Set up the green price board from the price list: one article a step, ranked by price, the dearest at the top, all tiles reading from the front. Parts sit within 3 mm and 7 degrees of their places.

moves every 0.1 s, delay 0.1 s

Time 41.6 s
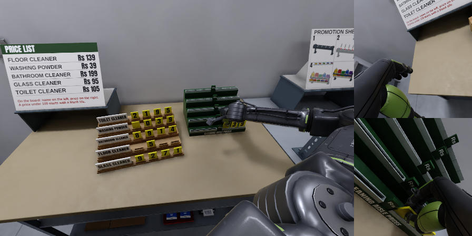C540 R563627387533593517487487598001t515538624i524553625m506554626r490543556l478542551e607561307 L380561274500600499558499419096t515512623i521394624m504394625r487393622l472396602e373550191 E464540

Rt502510497
R500498498t501504499i499498499m500498499
Rt500499500i500501500m500501500
R500495498t500498500i500503500m500503500
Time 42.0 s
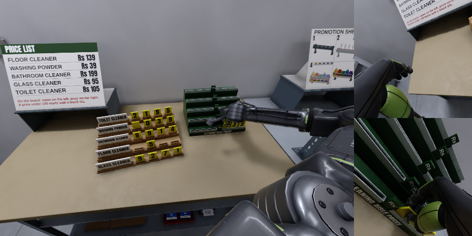C540 R563627387533593517487487598001t515538624i524554625m507554626r490543556l478542551e607561307 L380561274500600499558499419096t515512623i521394624m504394625r487393622l472396602e373550191 E464540

R500487498t500496500i500504500m500504500
R496479497t500495500i500506500m500506500r500499502l500499501
R481479493t500497500m500505500r500500504l501498505
R463483488t500497500i500505500m500505500r500499504l500499504
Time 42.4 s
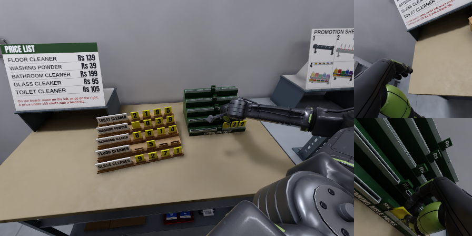C540 R563622386533593517487487598009t515534624i524558625m507558626r490543556l478542551e607561306 L380561274500600499558499419096t515512623i521394624m504394625r487393622l472396602e373550191 E464540

R446486485499499501500r500498506l501498504
R436487485r500498505l501499505
R433488487499499501500r500500503l501499504e459484541
R432488488499499502500r500500502
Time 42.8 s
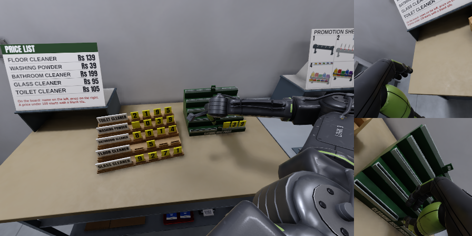C540 R539616380532593516486488598017t515531624i524563625m507563626r490540564l479539558e599558317 L380561274500600499558499419096t515512623i521394624m504394625r487393622l472396602e373550191 E464540

R433488491499499502500r500500502l500500501
R432490492499498502500
R432490495499498503500e442486528
R432491496498498503500e439487523
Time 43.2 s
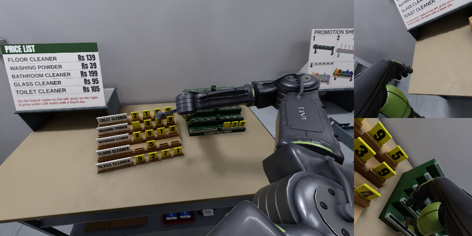C540 R510611377529594516484488598017t515531624i524563625m507563626r490541566l479539559e577552333 L381561274500600499558499419096t515512623i521394624m504394625r487393622l472396602e373550191 E464540

R432490497498498503500e441490517
R431491498498497504500e439496512
R432493498499497504500e441499507
R432493497499497504500e441497502
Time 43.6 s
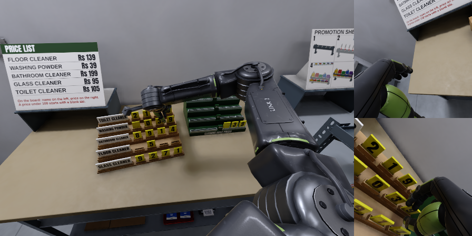C540 R480608376524596514481491598017t515531624i524563625m507563626r490541566l479539559e552547341 L381561274500600499558499419096t515512623i521394624m504394625r487393622l472396602e373550191 E464540

R433494495498497504500
R434494495498497504500
R440496494499497504500
R446498492499498503500
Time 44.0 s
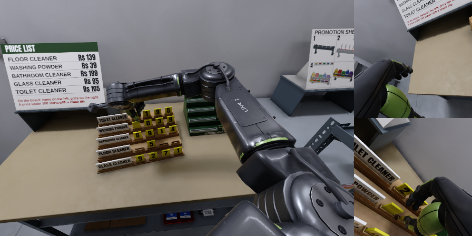C540 R451606374519598511478493597017t515531624i524563625m507563626r490541566l479539559e527547340 L381561274500600499558499419096t515512623i521394624m504394625r487393622l472396602e373550191 E464540

R454499492499498503500e458503486
R461500492
R470500493500499502500
R478501494
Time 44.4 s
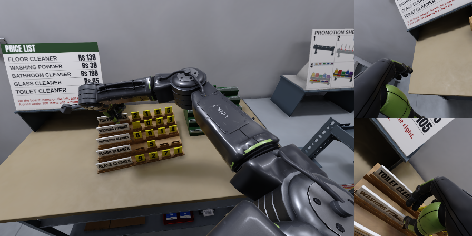C540 R431606371516598510476494597017t515531624i524563625m507563626r490541566l479539559e508549335 L381561274500600499558499419096t515512623i521394624m504394625r487393622l472396602e374550191 E464540

R486501496
R492502497
R497501499500500501500
hold
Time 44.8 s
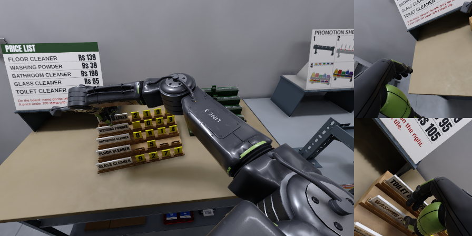C540 R425607369515598510475494597017t515531624i524563625m507563626r490541566l479539559e501551331 L381561274500600499558499419096t515512623i521394624m504394625r487393622l472396602e374550191 E464540

hold
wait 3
R503499500
hold
hold
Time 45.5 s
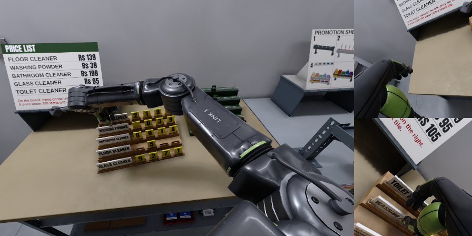C540 R425607369514598510475494597017t515531624i524563625m507563626r490541566l479539559e501551331 L381561274500600499558499419096t515512623i521394624m504394625r487393622l472396602e374550191 E464540

hold
R502505500
R502511500500499500500
R502514500
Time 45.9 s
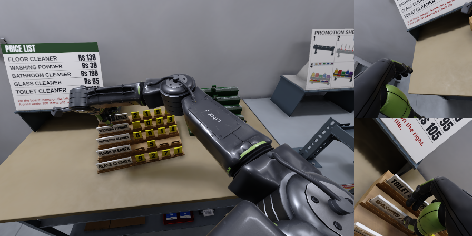C540 R425609369515598510475494597017t515531624i524563625m507563626r490541566l479539559e501552332 L381561274500600500558499419096t515512623i521394624m504394625r487393622l472396602e374550191 E464540

R502514500
R502511499
R502507499t500505500i499494500m500494500
R501503499
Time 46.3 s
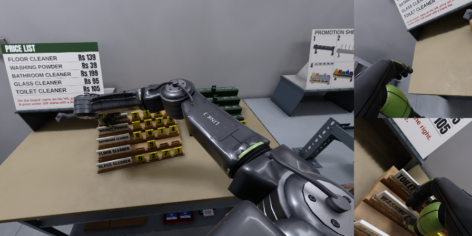C540 R426615369515598510475494597017t515531624i524563626m507563626r490541566l479539559e501555332 L381561274500600499558499419096t515512623i521394624m504394625r487393622l472396602e374550191 E464540

Ri500494500m500494500
Rt500504500i500494500m500494500
Rt500504500i500494500m500494500
Rt500504500i500494499m500494499
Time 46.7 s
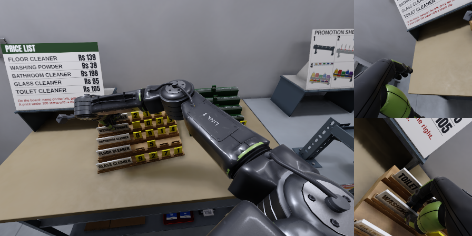C540 R426615369515598510475494597005t515536624i524556626m507556626r490541566l479539559e501556332 L381561274500600499558499419096t515512623i521394624m504394625r487393622l472396602e374550191 E464540

Rt500502499i500498499m499498499
Rt501508497i499497498m499497498r500500498l500500499
R502497500t501512495i498496498m499496497r500500497l501500497
R502487500t501511496
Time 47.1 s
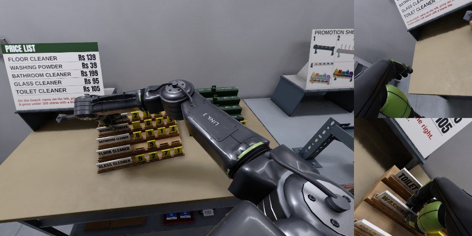C540 R426615369515598510475494597001t515537624i524554625m506553626r490541565l478539559e501556332 L381561274500600499558499419096t515512623i521394624m504394625r487393622l472396602e374550191 E464540

R503474500r500500497l501501497
R512462502500501500500i499494498r500500497l501501497e510479504
R525456505m500495498e523473509
R544461508500501500500r500500497l500500498e541474515
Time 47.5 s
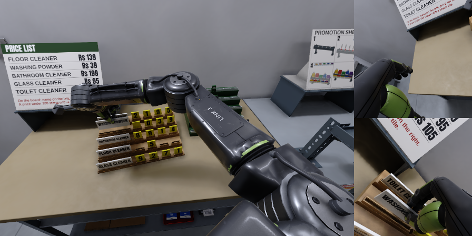C540 R427606370515598510475494597001t515538624i523554625m506553625r490541562l479540555e504551333 L381561274501600499558499419096t515512623i521394624m504394625r487393622l472396602e374550191 E464540

R561471510499502500500
R571480511499503500500t501510497i499495498r500501497l500500498
R574487510500503500500
R574494509500503499500e568496505
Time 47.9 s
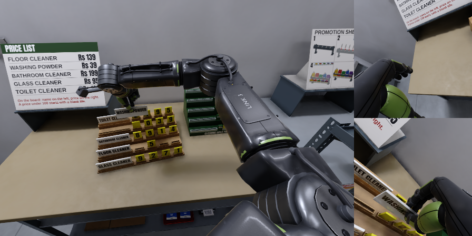C540 R454592374514599510478494597001t515538624i524553625m507553626r490541558l479540553e526542339 L381561274500600500558499419096t515512623i521394624m504394625r487393622l472396602e373550191 E464540

R575500509500503499500r500501498l500501499e567501500
R575506508499503499500e569506494
R575512508499503500500
R573518507500503500500
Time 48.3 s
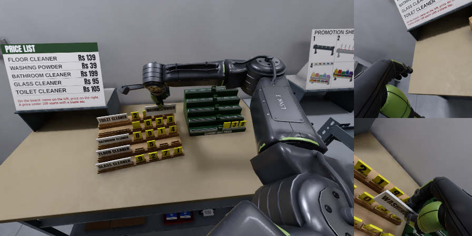C540 R481593377515598510482493598001t515538624i524553625m507554626r490542556l479541552e556543340 L381561274501600500558499419096t515512623i521394624m504394625r487393622l472396602e373550191 E464540

R571523507r499501499l500501499
R566528506500502499500
R560530506500502499500
R551529505500502500500
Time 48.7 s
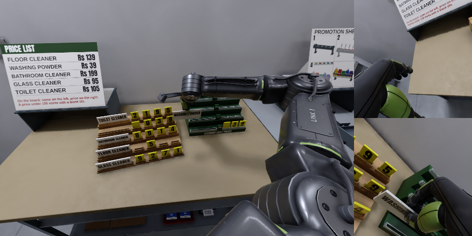C540 R514604381515598509485493599001t515538624i524553625m507554626r490543556l478542551e581551331 L381561274500600499558499419096t515512623i521394624m504394625r487393622l472396602e373550191 E464540

R543528504
R533524503500501500500
R524520502
R516514501
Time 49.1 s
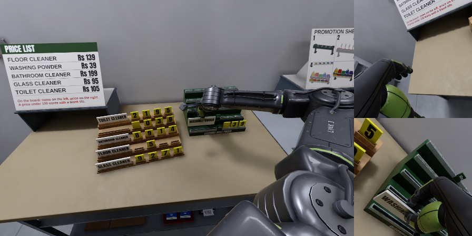C540 R531616383515598509487493599001t515538624i524553625m507554626r490543555l478542550e594557321 L380561274500600499558499419096t515512623i521394624m504394625r487393622l472396602e373550191 E464540

R509509500
R504504500
R501500499
hold
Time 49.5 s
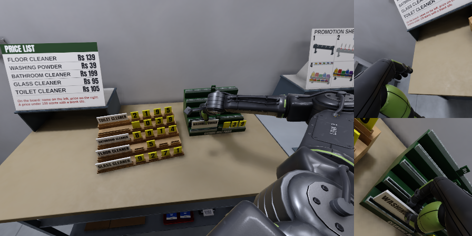C540 R534620384516598509487493599001t515538624i524553625m507554626r490543555l478542550e597558319 L381561274500600499558499419096t515512623i521394624m504394625r487393622l472396602e373550191 E464540

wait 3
R499498499
R498498498
hold
hold
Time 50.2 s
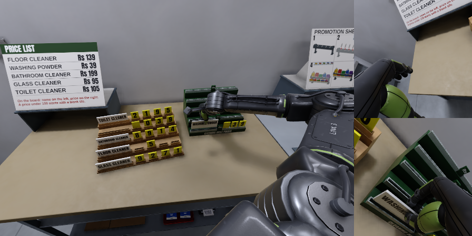C540 R534620383515598509487493599001t515538624i524553625m507554626r490543555l478542550e597558319 L380561274500600499558499419096t515512623i521394624m504394625r487393622l472396602e373550191 E464540

hold
R500500499501501498500
R499501500502501494500
R499503500502501493500
R499504499e495497506
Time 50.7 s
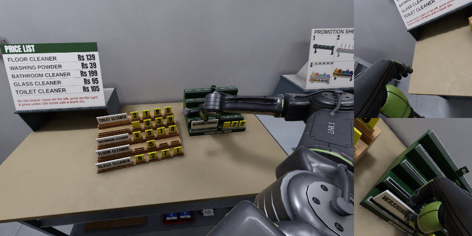C540 R534620383518598509488493599001t515538624i524553625m507554626r490543555l478542550e595558321 L380561274500600499558499419096t515512623i521394624m504394625r487393622l472396602e373550191 E464540

R500505498e498498503
R500504498e499499502
R500504499e499501502
R498502499e498500503
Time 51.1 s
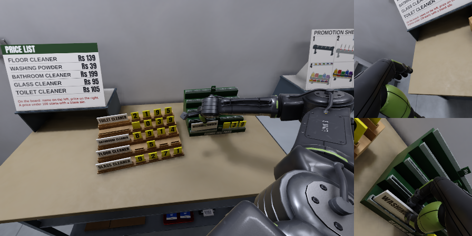C540 R534623383523597510488492599001t515538624i524553625m507554626r490543555l478542550e593558322 L381562274500600499558499419096t515512623i521394624m504394625r487393622l472396602e373550191 E464540

R498503499e498500502
R499503499500500501500e500501501
R501504499500500503500e502502498
R503504499500500504500e505501496
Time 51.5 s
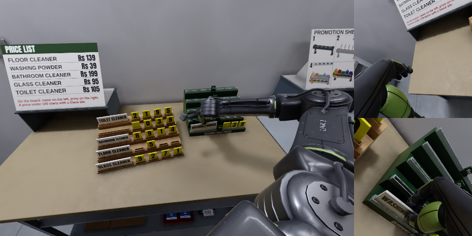C540 R533625383522597510488492599001t515538624i524553625m507554626r490543555l478542550e593558323 L381562274500600499558499419096t515512623i521394624m504394625r487393622l472396602e373550191 E464540

R504504499499500504500
R502502499499500503500
hold
R500498499
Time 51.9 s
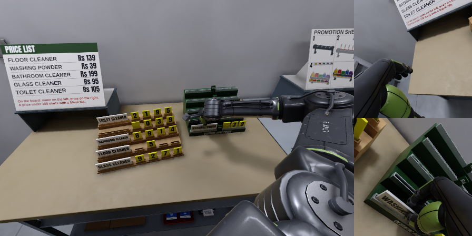C540 R534627384517598509488492599001t515538624i524553625m507554626r490543555l478542550e594558321 L381561274500600499558499419096t515512623i521394624m504394625r487393622l472396602e373550191 E464540

hold
Rt501508498i499496499
Rt500503499i500499499m500498499
R500499498t500499500i500501500m500501500
Rt500497500i500503500m500503500
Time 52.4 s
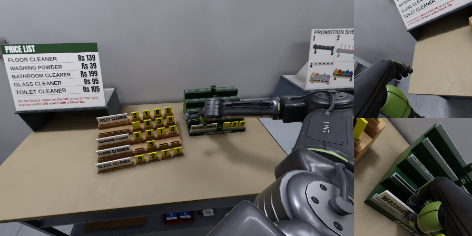C540 R534627384517598509488492599001t515537624i524553625m507554626r490543555l478542550e595558321 L381561274500600499558499419096t515512623i521394624m504394625r487393622l472396602e373550191 E464540

R500497498t500495500i500505500m500505500
R500488498
R497479498t500499500i500505500m500505500r500499502l500499501
R480477494500499499500r500498506l501498505
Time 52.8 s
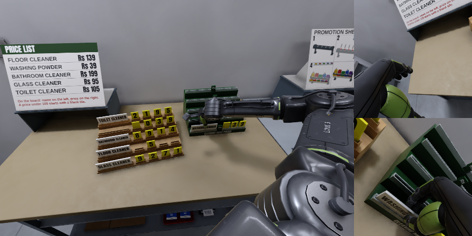C540 R534625383517598510488492599010t515533624i524558625m507558626r490543555l478542550e595558321 L381561274500600499558499419096t515512623i521394624m504394625r487393622l472396602e373550191 E464540

R460479488500499498500t500499500i500504500m500504500r500499505l500499504
R444481483500498497500t500498500r500499507l501499506e460489530
R436482479500497496500e449486533
R433482476500496495500r500499504l501499504e442485531
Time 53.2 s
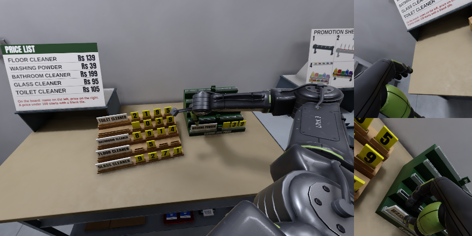C540 R519616379519598510487493599015t515532624i524562625m507562626r490541561l478540555e586555328 L380561274500600499558499419096t515512623i521394624m504394625r487393622l472396602e373550191 E464540

R434484473500496494500r500500502e436486527
R440490470501495493500e435490521
R445497469501495493500r500500501e437494515
R455507472500496495500e443499508
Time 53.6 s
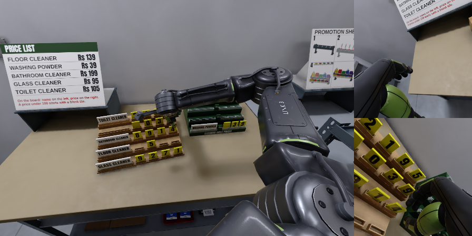C540 R495610370525596511481494598017t515531624i524563625m507563626r490540565l479539559e560549340 L381561274500600499558499419096t515512623i521394624m504394625r487393622l472396602e373550191 E464540

R463512475500497497500
R471512480
R476510485
R483509491
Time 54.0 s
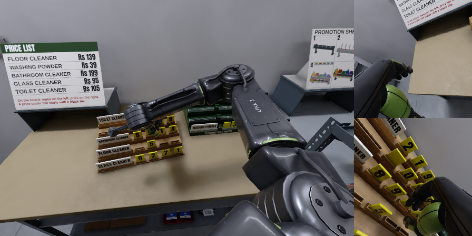C540 R475614358532594514475494597017t515531624i524563625m507563626r490540566l479539559e540550342 L381561274500600499558499419096t515512623i521394624m504394625r487393622l472396602e373550191 E464540

R490507495
R496503497
R500500499
hold
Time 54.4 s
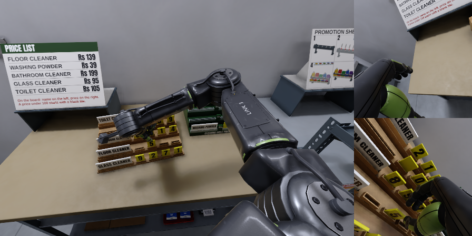C540 R470617355532594513475494597017t515531624i524563625m507563626r490540566l479539559e533552342 L381561274500600499558499419096t515512623i521394624m504394625r487393622l472396602e373550191 E464540

hold
hold
hold
R503500501
hold
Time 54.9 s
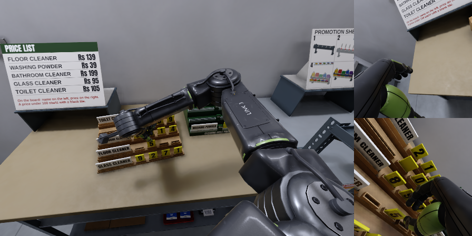C540 R470617355531594513475494597017t515531624i524563625m507563626r490540566l479539559e533552342 L381561274500600499558499419096t515512623i521394624m504394625r487393622l472396602e373550191 E464540

hold
hold
R501505499501500500500
R500511498
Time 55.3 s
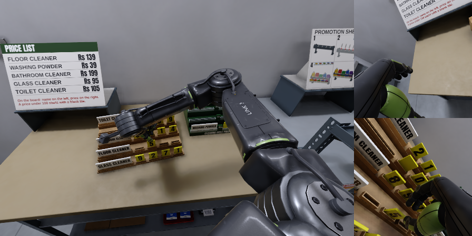C540 R470617355531594513475494597017t515531624i524563625m507563626r490540566l479539559e534552342 L381561274500600499558499419096t515512623i521394624m504394625r487393622l472396602e373550191 E464540

R500514498
R501513499
R501511499e498503500
R501507499t500505500i500495500m500494499
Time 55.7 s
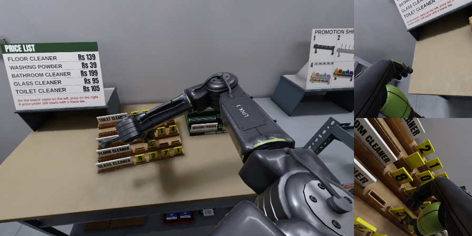C540 R470623355532594514475494597017t515531624i524563625m507563626r490540566l479539559e532556342 L381561274500600499558499419096t515512623i521394624m504394625r487393622l472396602e373550191 E464540

R501503499
Ri500495500m500494500
R501499500t500504500i499495500m500495500
Rt500504500i500495500m500495500
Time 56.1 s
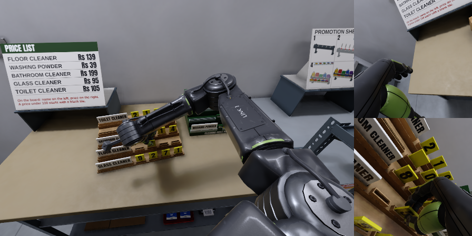C540 R470625355531594514475494597007t515536624i524558625m507557625r490540566l479539559e532556342 L381561274500600499558499419096t515512623i521394624m504394625r487393622l472396602e373550191 E464540

Rt500504500i500495500m500495500
Rt500501500i500496500m499499500
Rt501505498i499498499m499498499r500500499
Rt501510496i498497498m499496497r500500497l500500498
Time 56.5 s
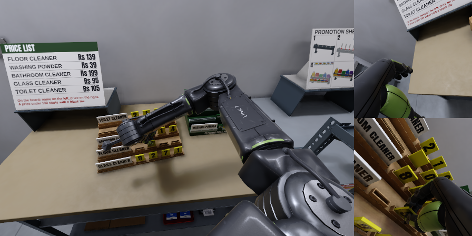C540 R470625355531594514475494597002t515537625i524554626m507554626r490540566l479539559e532556342 L381561274500600499558499419096t515512623i521394624m504394625r487393622l472396602e373550191 E464540

Rt501512496l501500497
R501497499i499495498m500495497r500500497
R502488500r500500497l501501497
R506478501
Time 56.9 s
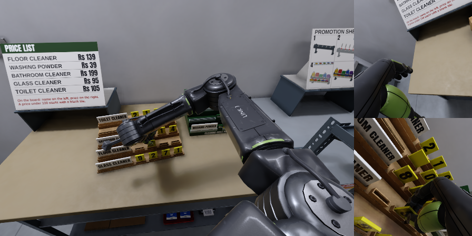C540 R470625355531594514475494597001t515539624i523554625m506554625r490540563l479539557e532556342 L381561274500600499558499419096t515512623i521394624m504394625r487393622l472396602e373550191 E464540

R524476507r500500497l500500498
R543478513500501500500r500501497l500500498e547487501
R558479519e560486496
R565478523500502500500r500501497l500501498
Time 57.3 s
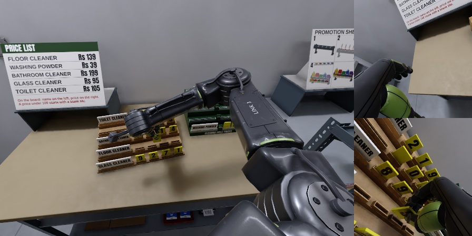C540 R477617357532594514475493597001t515538624i524554625m507554625r490540560l479540554e543551342 L381561274501600499558499419096t515512623i521394624m504394625r487393622l472396602e374550191 E464540

R568480524
R568479526500502500500
R567482528500502499500r500501499l500501499e563503472
R567484530500503499500
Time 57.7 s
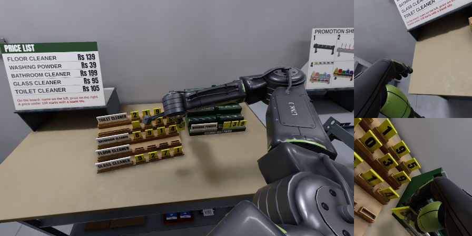C540 R507607368531594513478494597001t515538624i524554625m507554625r490541557l478540552e573549335 L381560274500600500558499419096t515512623i521394624m504394625r487393622l472396602e373550191 E464540

R567488531500503500500
R568493532500503500500m499495498r500501499
R568496532501503500500
R569501531501503499500
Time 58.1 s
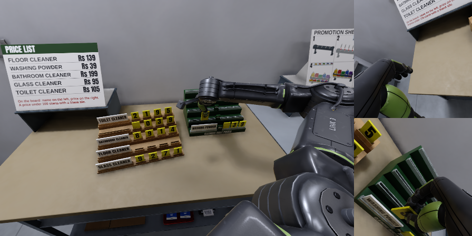C540 R535603382532594512482494598001t515538624i524554625m506554625r490542556l478541551e595554321 L381562274500600499558499419096t515512623i521394624m504394625r487393622l472396602e373550191 E464540

R566506528500502499500
R562509525500502500500
R554509520501502500500e511509483
R548509516e508508487
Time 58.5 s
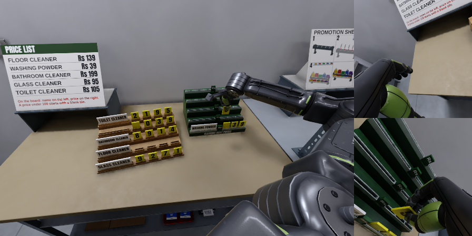C540 R563606394533594510485495599001t515538624i524554625m506554625r490543556l478541551e604559310 L380562274500600499558499419096t515512623i521394624m504394625r487393622l472396602e373550191 E464540

R538508512501501500500e505506491
R529507508
R520506504
R512505502500501499500
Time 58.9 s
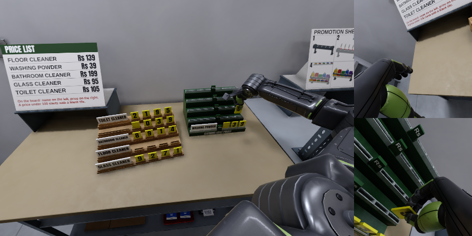C540 R580610400533594510487494599001t515538624i524554625m506554625r490543556l478541551e607561306 L380561274500600499558499419096t515512623i521394624m504394625r487393622l472396602e372550191 E464540

R505501501
hold
hold
hold
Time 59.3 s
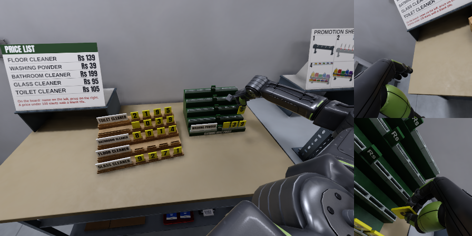C540 R584612401533594510488494599001t515538624i524554625m506554625r490543556l478541551e607561305 L380561274500600499558499419096t515512623i521394624m504394625r487393622l472396602e373550191 E464540

hold
R499499498
R498498497
R498498497
hold
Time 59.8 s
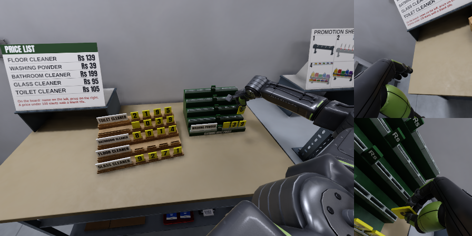C540 R583611401533594510488494599001t515538624i524554625m506554625r490543556l478541551e608561305 L380561274500600499558499419096t515512623i521394624m504394625r487393622l472396602e373550191 E464540

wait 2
R500500499500499500500
R500502498500497501500
R500503498500497501500
R500504498
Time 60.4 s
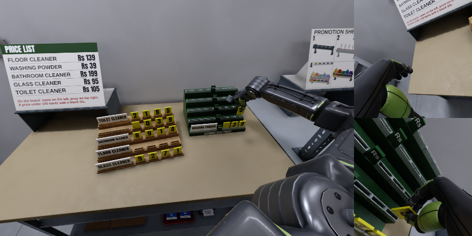C540 R583612401533594510486494599001t515538624i524554625m506554625r490543556l478541551e608561305 L380561274500600499558499419096t515512623i521394624m504394625r487393622l472396602e373550191 E464540

R500504498
R500504499
R499504499
R499504499
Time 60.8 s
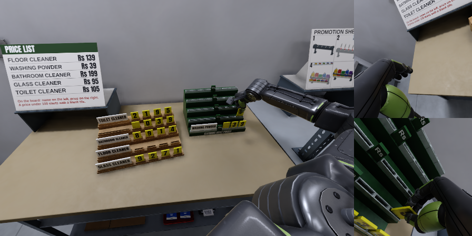C540 R583615401532594511485494599001t515538624i524554625m506554625r490543556l478541551e608561305 L380561274500600499558499419096t515512623i521394624m504394625r487393622l472396602e373550191 E464540

R499504499
R500504499
R500504498
R500504498
